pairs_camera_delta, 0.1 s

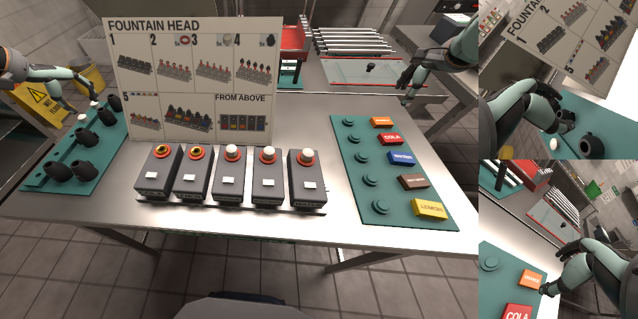R 423 -172 471, 3 59 81, 35 -76 55, 59, tips 13 3 105, 18 75 105, 4 75 105. L -399 -144 468, 4 59 80, -46 73 -51, 43, tips 13 -11 104, 18 -67 105, 3 -67 105. Base. Head 5 37. Camera 404, -3 -59 -81

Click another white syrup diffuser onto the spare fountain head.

R: position x=+0 y=+0 z=+0 grip=+1 thumb thumb_x=+0 thumb_y=+0 thumb_z=+0 index index_x=+0 index_y=+0 index_z=+0 middle middle_x=+0 middle_y=+0 middle_z=+0 | L: position x=-45 y=-17 z=+20 rotation rx=+0.1 ry=-2.4 rz=-1.9 grip=-1 thumb thumb_x=+0 thumb_y=+0 thumb_z=+0 index index_x=+0 index_y=+1 index_z=-1 middle middle_x=+0 middle_y=+0 middle_z=+0 | base forward=+0 left=+0 turn_left=+0.0
